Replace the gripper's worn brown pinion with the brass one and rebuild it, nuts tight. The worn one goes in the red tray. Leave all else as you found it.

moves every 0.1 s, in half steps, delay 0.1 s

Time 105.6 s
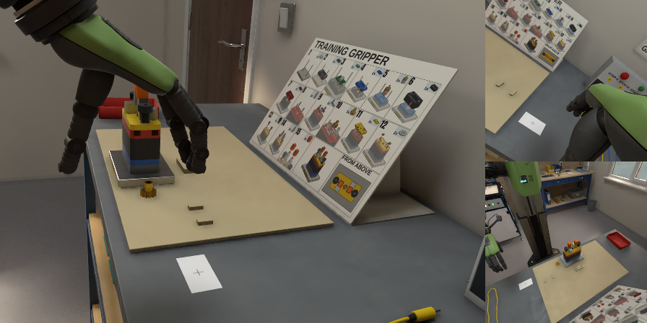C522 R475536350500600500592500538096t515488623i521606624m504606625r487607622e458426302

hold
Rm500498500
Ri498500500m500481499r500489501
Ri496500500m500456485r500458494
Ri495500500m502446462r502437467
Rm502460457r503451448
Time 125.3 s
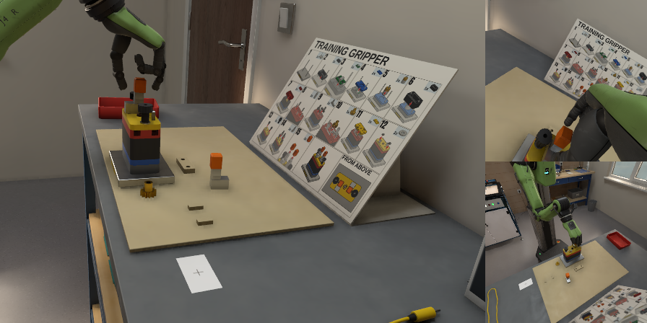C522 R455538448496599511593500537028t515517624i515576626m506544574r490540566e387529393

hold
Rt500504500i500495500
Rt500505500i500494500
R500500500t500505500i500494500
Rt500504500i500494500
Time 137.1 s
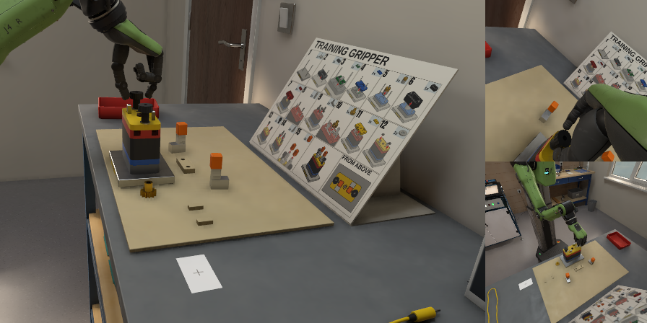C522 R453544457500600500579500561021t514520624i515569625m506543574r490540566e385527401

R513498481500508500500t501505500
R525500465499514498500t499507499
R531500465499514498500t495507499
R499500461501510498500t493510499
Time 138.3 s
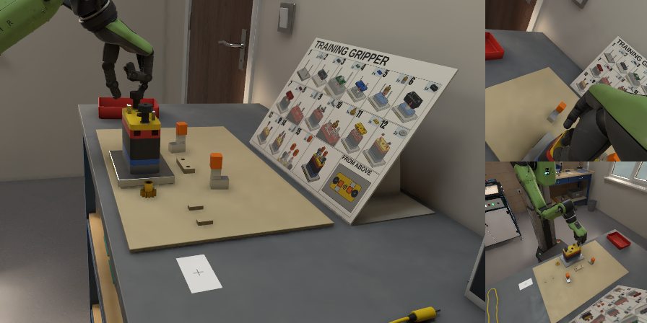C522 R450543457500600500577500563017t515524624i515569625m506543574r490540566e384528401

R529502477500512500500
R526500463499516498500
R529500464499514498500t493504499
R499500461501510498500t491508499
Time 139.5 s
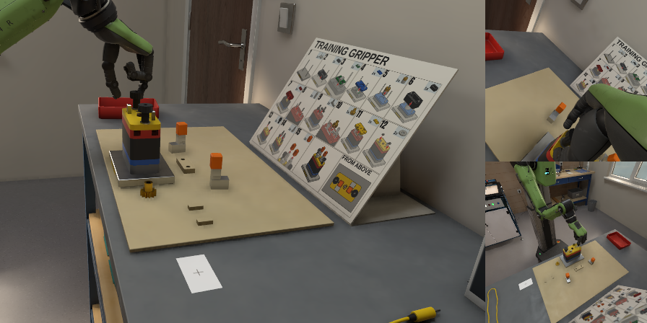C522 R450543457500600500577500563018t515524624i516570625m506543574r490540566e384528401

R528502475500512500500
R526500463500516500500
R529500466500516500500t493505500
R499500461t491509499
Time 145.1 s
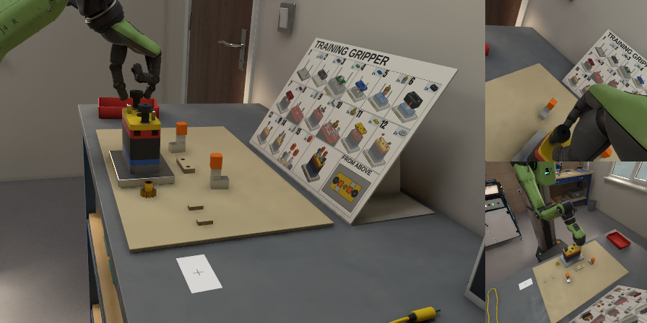C522 R452544449500600500583500555019t515524625i515572625m506543574r490540566e383531394

R487498521500490500500i500498500
R477500536500484500500i500497500
R469500536500484500500
R500500542i501492500
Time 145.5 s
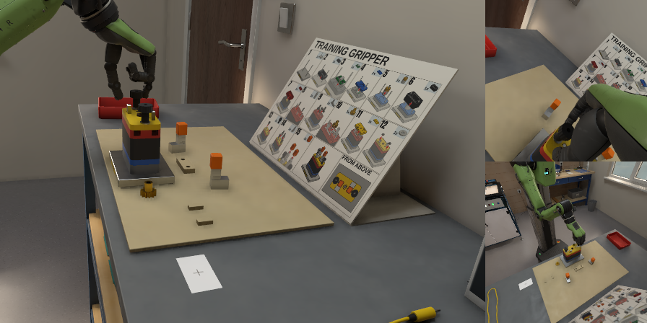C522 R448544454500600500578500562019t515524625i514573626m506543574r490540566e380530398

R542498542
R545500511500506500500i500499500
R529502477500512500500i500501500
R525500465500516500500t496501499
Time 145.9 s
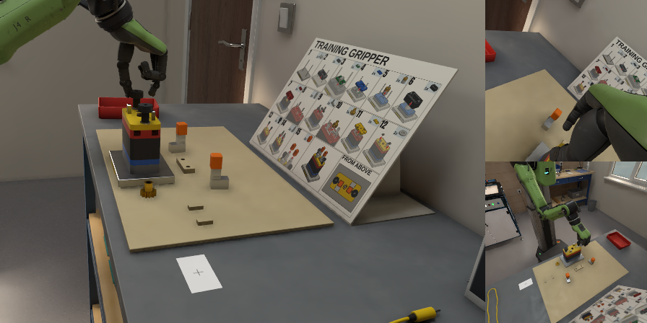C522 R455543457500600500580500560019t523522625i515569626m506543574r490540566e385527400

R527500465500514500500t490502499i500501500
R498502459499510498500t488507499
R463502459t491510498
R457502488500494500500t499504500
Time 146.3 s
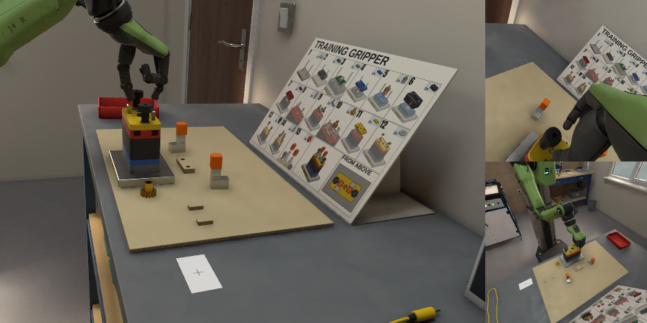C522 R454544449500600500584500554017t512524624i515569626m506543574r490540566e384530394

R470496524500486500500t503500500
R474498537500484500500
R471502536500484500500
R504502541i502493499
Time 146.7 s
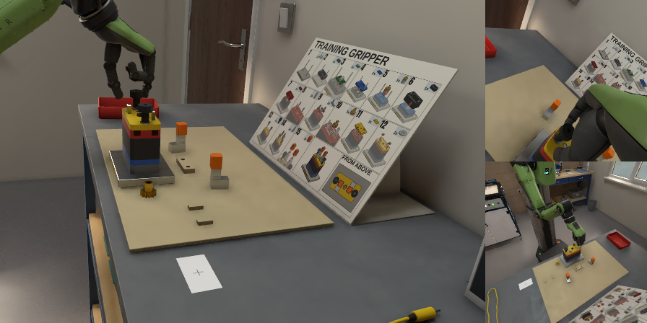C522 R448544454500600500578500562019t515524624i515573626m506543574r490540566e380530398

R542498542
R543498512500506500500i500499499
R526502475500512500500i499500500
R526500463500516500500i499501500
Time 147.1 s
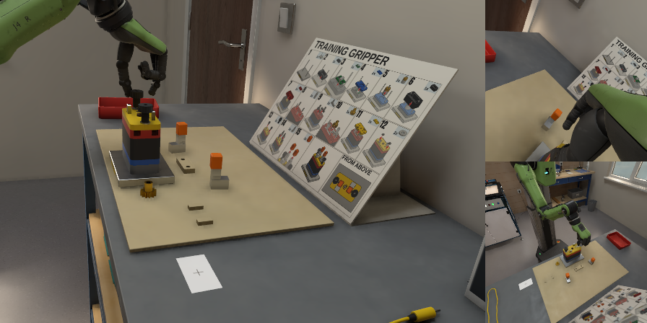C522 R454543457500600500580500560020t521521625i515569625m506543574r490540566e385527400

R529500466500514500500t493504500
R501500460499510498500t490508499
R463502459t493511498
R455502489500494500500t499504499
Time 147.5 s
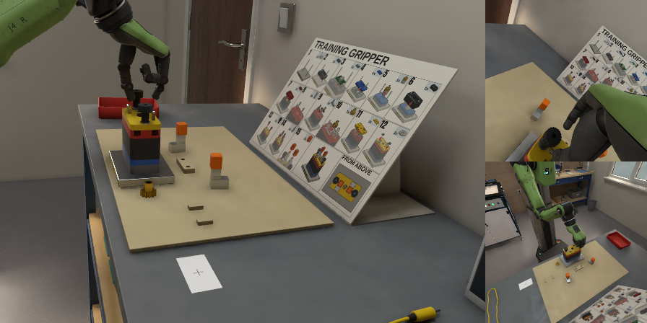C522 R454544449500600500584500554017t513525624i515570625m506543574r490540566e384530394

R470498524500486500500t502499500
R475498535500484500500
R473500535500484500500i502494500
R502500541498488501500
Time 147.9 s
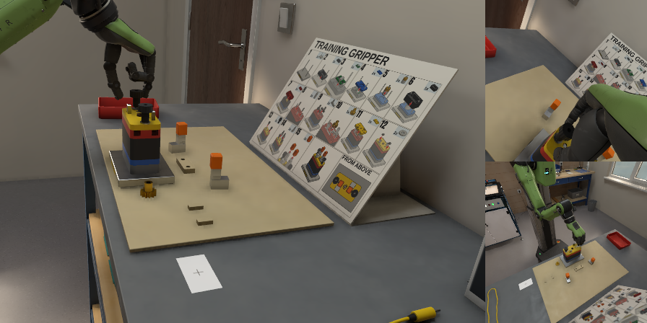C522 R448544454500600500578500562019t514524624i515573626m506543574r490540566e380530398

R540500542498496501500i501495499
R544498514500506500500i500499500
R529502477502514499500i499501500
R526500463502516499500
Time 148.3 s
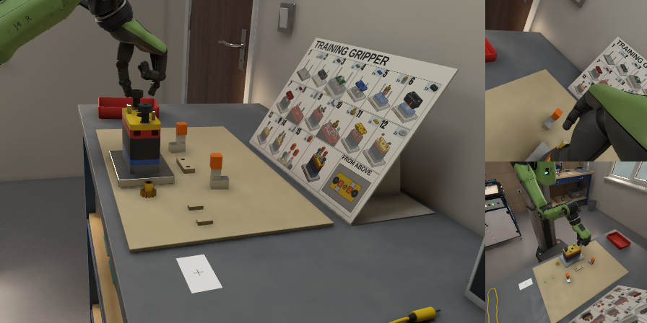C522 R455543457500600500580500560021t521520625i515569625m506543574r490540566e385527400

R529500464500514500500t493504500
R498500459500510500500t490508499
R463502459t493511499
R457502488500494500500t499504499
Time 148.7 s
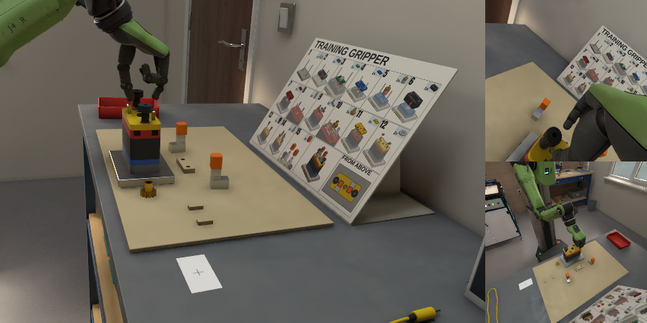C522 R454544449499600500584500554017t513525624i515570625m506543574r490540566e384530394

R471496523499486498500t502500500
R473498535500482500500
R473502535498484501500t502498500i501496499
R503502539500490500500i501494499
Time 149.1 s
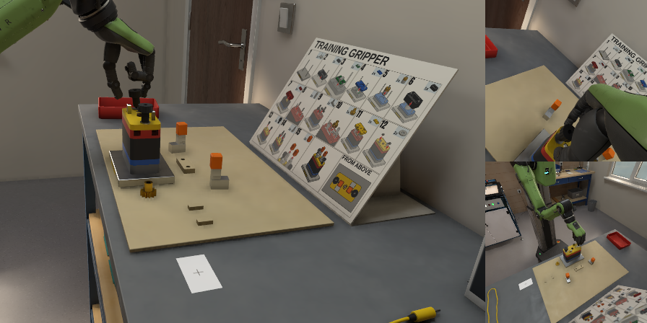C522 R448544454500600500578500563018t515525624i515572625m506543574r490540566e380530398

R539500540500498500500
R541498511500506500500i500499500
R525500474500514500500i500501500
R524500461500516500500
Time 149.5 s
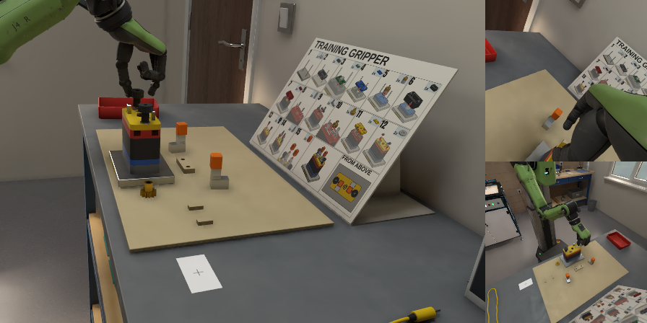C522 R454544457500600500580500560019t518522624i515569625m506543574r490540566e385528400

R529500466500516500500t497502500
R502500464t496504500
R464502465t498503500
R458500492500494500500
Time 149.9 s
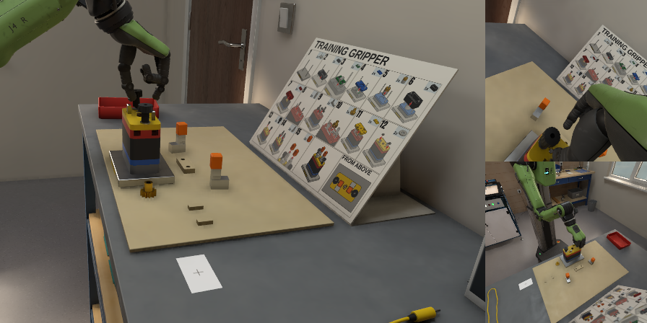C522 R454544449500600500584500554018t515524624i515570625m506543574r490540566e384530394

R472498525500486500500t500499500
R476500537500482500500
R472502533500484500500t501500500i500497500
R502500535500490500500i500496500
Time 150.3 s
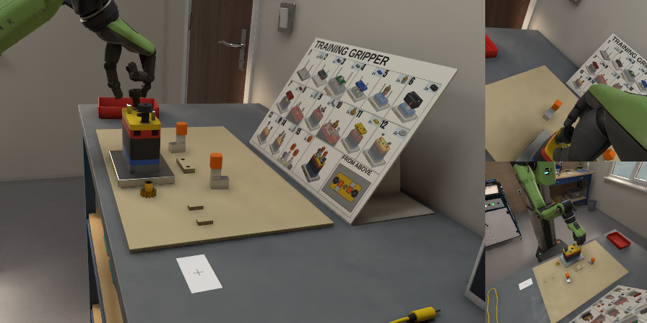C522 R448544455500600500578500563019t515524624i515571625m506543574r490540566e380530398

R538498537500498500500i500498500
R540498509500508500500
R524502474500514500500i500501500
R524502463500516500500
